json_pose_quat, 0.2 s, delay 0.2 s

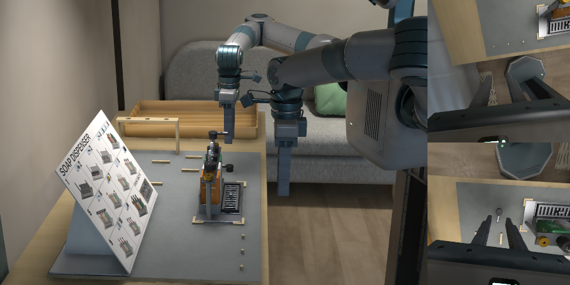R 381 -380 966, 0 0 -100, 43 90 0, 38. L 439 198 1069, 0 -1 -100, -35 -94 1, 40. Base. Camera 932 1351 1661, -26 -89 -37, -96 28 -1
{"right": {"position": [0.381, -0.380, 0.966], "rotation": [0.001, -0.221, -0.975, 0.001], "gripper": 0.038}, "left": {"position": [0.439, 0.198, 1.069], "rotation": [0.003, 0.984, -0.178, 0.001], "gripper": 0.040}, "base": [0.000, 0.000, 0.000]}

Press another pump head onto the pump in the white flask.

{"right": {"position": [0.380, -0.379, 0.927], "rotation": [-0.001, -0.223, -0.975, 0.002]}, "left": {"position": [0.440, 0.199, 1.068]}, "base": [0.000, 0.000, -0.001]}
